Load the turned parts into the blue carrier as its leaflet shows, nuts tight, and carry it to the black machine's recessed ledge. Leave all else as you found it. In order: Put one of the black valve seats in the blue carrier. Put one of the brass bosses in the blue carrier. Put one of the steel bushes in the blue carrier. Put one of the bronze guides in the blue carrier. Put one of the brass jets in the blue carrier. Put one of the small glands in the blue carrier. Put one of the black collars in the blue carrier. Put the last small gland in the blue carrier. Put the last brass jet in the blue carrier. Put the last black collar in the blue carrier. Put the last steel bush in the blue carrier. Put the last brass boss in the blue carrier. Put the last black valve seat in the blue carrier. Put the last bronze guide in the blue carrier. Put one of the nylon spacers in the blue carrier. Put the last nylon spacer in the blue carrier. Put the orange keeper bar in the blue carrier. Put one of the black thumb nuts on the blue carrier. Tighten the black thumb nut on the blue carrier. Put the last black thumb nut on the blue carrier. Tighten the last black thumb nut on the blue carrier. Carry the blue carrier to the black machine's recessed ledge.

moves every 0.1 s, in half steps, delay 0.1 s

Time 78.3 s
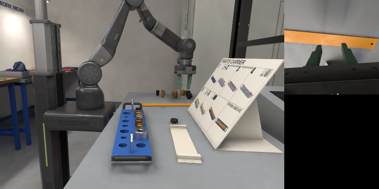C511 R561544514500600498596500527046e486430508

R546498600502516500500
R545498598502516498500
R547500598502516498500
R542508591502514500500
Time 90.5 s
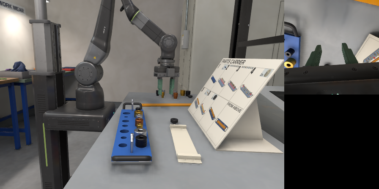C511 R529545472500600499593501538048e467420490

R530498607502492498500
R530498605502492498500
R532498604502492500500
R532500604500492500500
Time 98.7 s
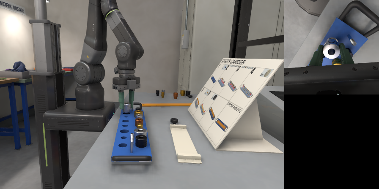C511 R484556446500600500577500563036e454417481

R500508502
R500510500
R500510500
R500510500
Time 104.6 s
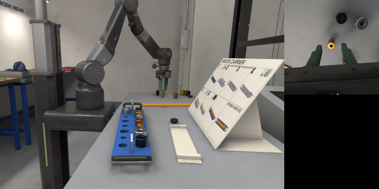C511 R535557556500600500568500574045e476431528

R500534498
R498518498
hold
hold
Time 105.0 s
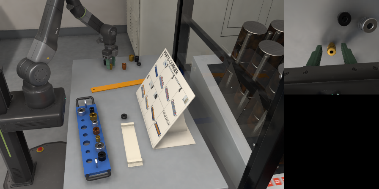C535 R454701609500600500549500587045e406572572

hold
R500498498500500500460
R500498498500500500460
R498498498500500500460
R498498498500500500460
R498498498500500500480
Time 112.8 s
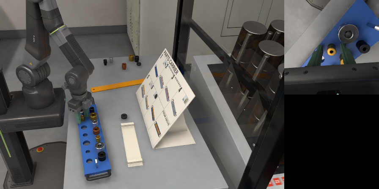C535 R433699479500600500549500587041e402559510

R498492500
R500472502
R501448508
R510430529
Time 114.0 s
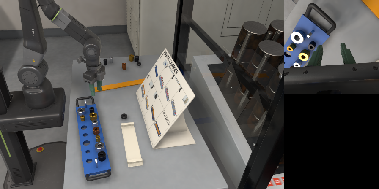C535 R446683511500600499548501588041e387554525

R541502604
R539500604
R539500604502498500500
R539502604
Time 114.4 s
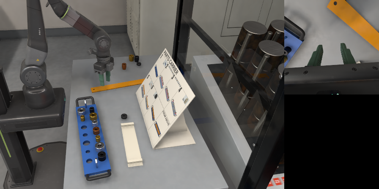C535 R455683536500600499548501588041e392556531

R541502604
R541502604
R539502604
R539502604502498498500
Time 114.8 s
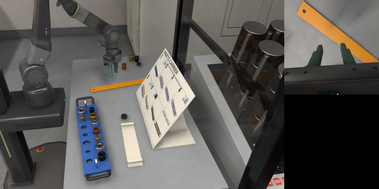C535 R464683558500600499547501588041e400559540

R539500602
R539500602
R539502602
R539502602500498500500
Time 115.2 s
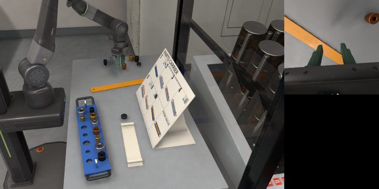C535 R471683578500600500546500589041e407563551

R539500602
R539498602
R540498600
R540500600
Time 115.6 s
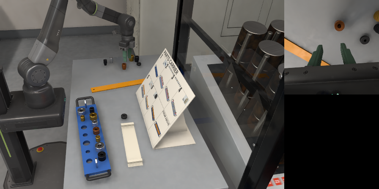C535 R481683603500600499546501589041e414571563

R538500600
R538498600502498500500
R536502595
R531518581
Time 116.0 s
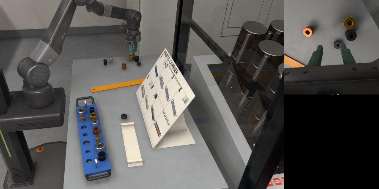C535 R490683625500600499545501589041e421582576

R525532564
R515538535
R505534514
R500518502
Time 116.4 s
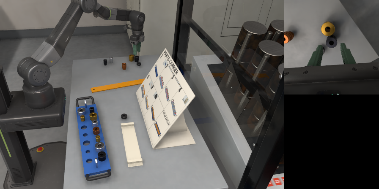C535 R494690637499600499545501589041e426593586

hold
hold
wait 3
R496496496
hold
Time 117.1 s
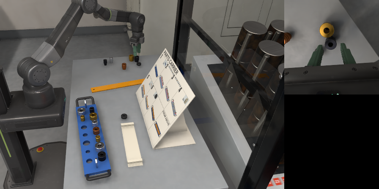C535 R495692637500600500545500589041e427595587

hold
hold
R498522496
R499542494
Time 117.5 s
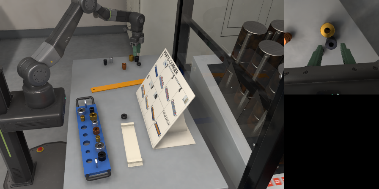C535 R494692637500600500545500589041e426594586

R498546496
R498532498
R498516498
R498504498
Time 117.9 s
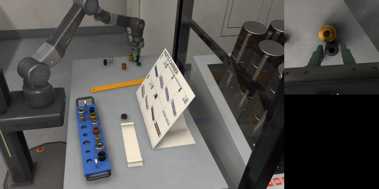C535 R494700636500600500545500589041e428597588

hold
hold
R498498498500500498460
R498498498500500498460
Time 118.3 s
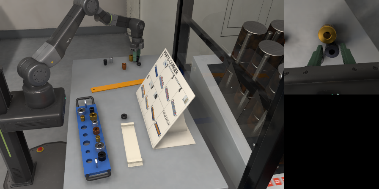C535 R494701636500600500545500589041e428598588

R498498498500500500460
hold
hold
hold
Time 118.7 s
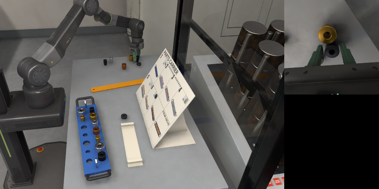C535 R494701636500600500545500589041e428598588

hold
R498498498500500500469
R498492498
R498470498
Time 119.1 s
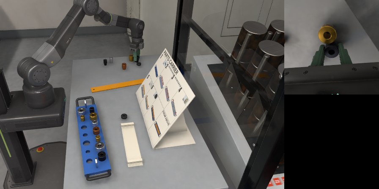C535 R494701636500600500545500589031e428598588

R498442496
R493418485
R489406467
R477426436
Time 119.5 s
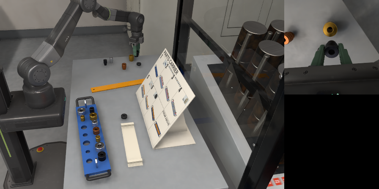C535 R493688634500600500545500589031e426592585

R470456409
R465480395
R461490392
R461496392
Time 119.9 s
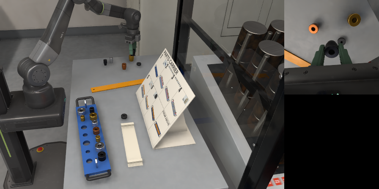C535 R487680615500600500545500589031e419579573

R461498392
R461498392
R461498392
R461496392
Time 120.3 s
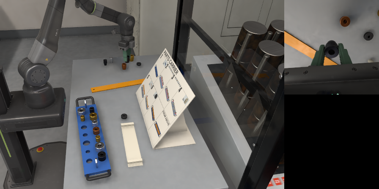C535 R479680592500600500545500589031e412569560

R463496392
R463498392
R461498392
R461496392500502500500
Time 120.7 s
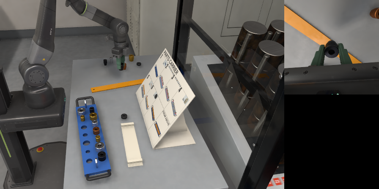C535 R471680569500600500545500589031e405562547

R461496392
R461498392
R463498392
R463498394
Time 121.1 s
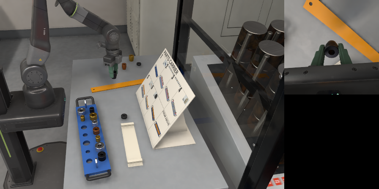C535 R464680549500600501546499589031e398558536

R463498394
R463498392
R463498392
R463498392
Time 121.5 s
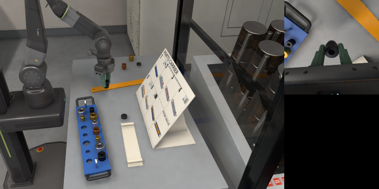C535 R456680526500600501546499589031e391555528

R465498393
R465498393
R463498392
R463498392
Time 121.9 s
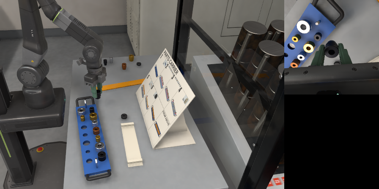C535 R449680503501600501546499589031e388555522

R465498393
R467504395
R467514399498502502500
R473536417
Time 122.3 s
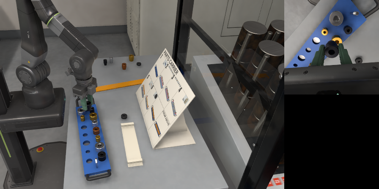C535 R440681477501600501546499589031e388555516

R481554442
R491556469
R497544488
R500524498
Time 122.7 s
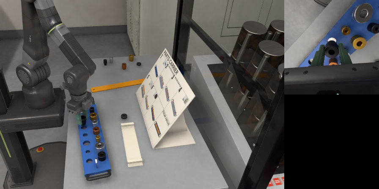C535 R436692466500600501546500589031e398558507

hold
hold
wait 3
R502500504
hold
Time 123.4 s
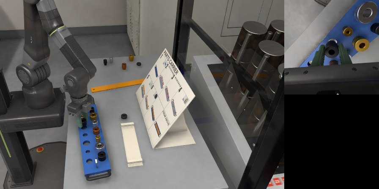C535 R436694466500600500546500589031e401559505

hold
hold
R498500502
R498502502
R500506504
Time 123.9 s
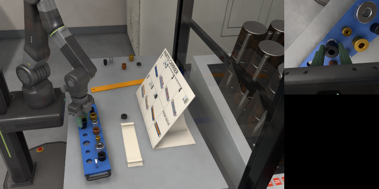C535 R437694466500600500546500589031e401559505

R500508502
R500508502
R498508502
R498508502
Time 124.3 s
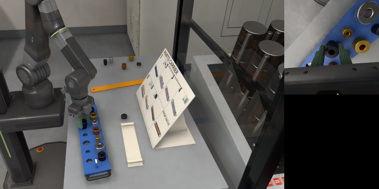C535 R437696467500600500546500589031e403560505

R500508502
R500508502
R498508502
R498506500
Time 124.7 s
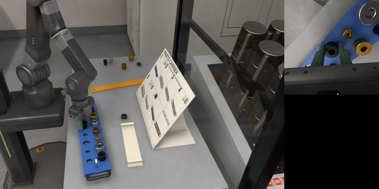C535 R437698467500600500546500589031e405561504

hold
R500500502
hold
hold
R500498502
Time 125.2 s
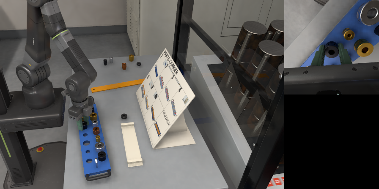C535 R437699467500600500546500589031e405561503

hold
hold
R498498500
R498500500500500500515
R500500502500500500509
R500500502
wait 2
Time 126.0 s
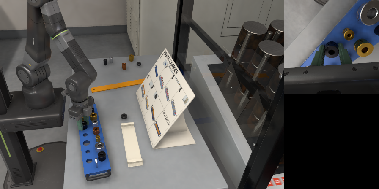C535 R437699467500600500546500589031e405561503

hold
R498490502
R500466502
R501444512
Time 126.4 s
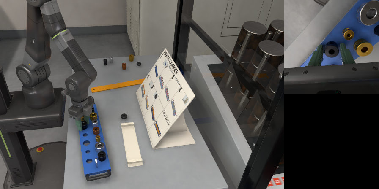C535 R436698467500600501546500589040e405561503

R501428534
R503432558
R507456585500498500500
R509482601
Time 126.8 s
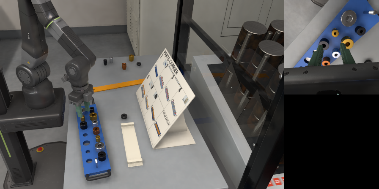C535 R437684476500600500546500589040e392556513

R511496607500498500500
R511500607
R509500607
R509502609502498500500
